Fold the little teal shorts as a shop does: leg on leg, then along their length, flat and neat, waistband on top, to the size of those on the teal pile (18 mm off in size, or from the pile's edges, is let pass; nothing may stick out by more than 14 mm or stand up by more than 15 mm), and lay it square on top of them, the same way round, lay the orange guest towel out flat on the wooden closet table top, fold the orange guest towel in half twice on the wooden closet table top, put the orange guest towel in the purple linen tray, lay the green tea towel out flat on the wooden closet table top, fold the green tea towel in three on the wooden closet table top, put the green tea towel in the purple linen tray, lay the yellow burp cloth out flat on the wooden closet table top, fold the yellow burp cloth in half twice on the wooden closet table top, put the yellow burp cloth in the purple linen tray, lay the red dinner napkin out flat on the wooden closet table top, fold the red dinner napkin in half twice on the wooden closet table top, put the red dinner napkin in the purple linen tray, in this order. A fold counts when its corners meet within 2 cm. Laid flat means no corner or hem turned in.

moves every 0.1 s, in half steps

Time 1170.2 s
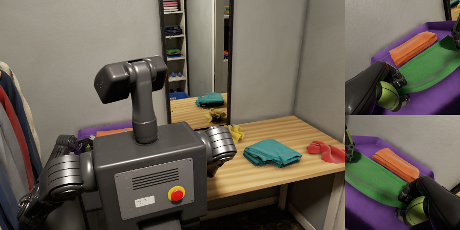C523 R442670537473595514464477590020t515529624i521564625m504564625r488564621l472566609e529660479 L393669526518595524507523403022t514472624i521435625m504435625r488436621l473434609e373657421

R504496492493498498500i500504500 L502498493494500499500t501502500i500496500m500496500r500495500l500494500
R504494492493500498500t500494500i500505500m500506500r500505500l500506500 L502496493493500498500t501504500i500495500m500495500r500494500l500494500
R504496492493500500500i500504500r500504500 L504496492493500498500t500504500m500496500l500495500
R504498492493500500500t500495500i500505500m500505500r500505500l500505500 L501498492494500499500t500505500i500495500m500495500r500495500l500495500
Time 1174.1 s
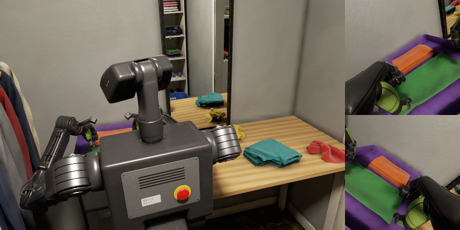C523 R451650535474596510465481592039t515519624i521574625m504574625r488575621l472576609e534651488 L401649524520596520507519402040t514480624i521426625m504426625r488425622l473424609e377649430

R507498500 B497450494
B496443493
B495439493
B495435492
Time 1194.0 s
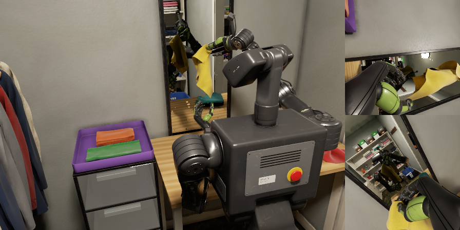C523 R541553563417534545547500588000t515544622i521557625m504556624r488552621l472554609e612600514 L536621553537433564587500450044t515483624i521424625m504424625r488423622l473421609e512676446

L508486507e494490519
L511478515e488484531
L511474519e489480535
L513474518e492480536
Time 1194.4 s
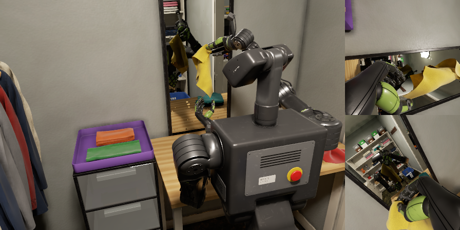C523 R541553563417534545547500588000t515544622i521557625m504556624r488552621l472554609e612600514 L538617556537433564587500450044t515483624i521424625m504424625r488423622l473421609e511673451

L513476515e489480533
L512480513e491482529
L508482511e495482524
L504486509e495486521
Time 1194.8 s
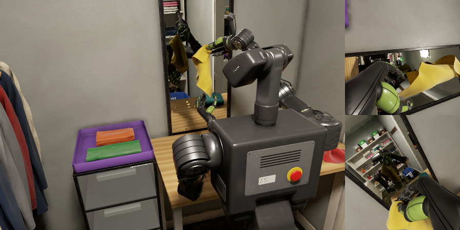C523 R541553563417534545547500588000t515544622i521557625m504556624r488552621l472554609e612599514 L540614560537433564587500450044t515483624i521424625m504424625r488423622l473421609e509669457

L505488506e495488516
hold
hold
hold
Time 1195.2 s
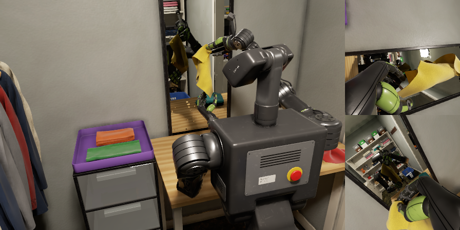C523 R541553563417534545547500588000t515544622i521557625m504556624r488552621l472554609e612600514 L541612561537433564587500450044t515483624i521424625m504424625r488423622l473421609e508668459

L500496497t500497500i500501500m500501500r500503500l500503500
Lt501490499i500505500m500503500e491494509
Lt500496500i500502500m500501500r500502500
L499496498t500489498i500506499m500504499
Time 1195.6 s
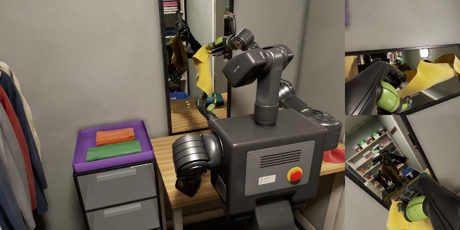C523 R541553563417534545547500588000t515544622i521557625m504556624r488552621l472554609e612600514 L541612561537433564587500450035t516476624i521427625m504426625r488426622l473424609e507667460

Lt499504500i500499500m500501500
Lt500499500i500504500m500505500r500505500l500504500
Lt500501501
Lt501493499m500501499l500505500
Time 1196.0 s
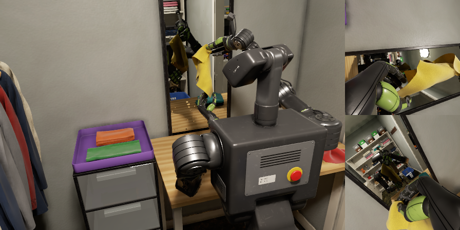C523 R541553563417534545547500588000t515544622i521557625m504556624r488552621l472554609e612600514 L541612561537433564587500450029t515475624i521431625m504431625r488430622l473427609e507667460

Lt500499500m500502500r500502500
Lt500492498i500505499m500503499
Lt499502501i500501500m500501501
Lt500495499i500503499m500501500r500505500l499504500
Lt500500502i500502501m500503501l499505500
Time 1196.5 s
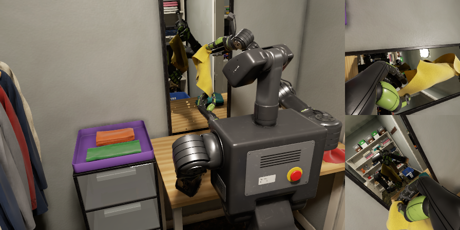C523 R541553563417534545547500588000t515544622i521557625m504556624r488552621l472554609e612600514 L541612561537433564587500450023t515471624i521434625m504432625r488432622l473430609e507667460

Lt500498501m500505500
Li500502501r500502500l500502500
Lt501491497i500505499m500503499
Lt500499500i500501500m500501500
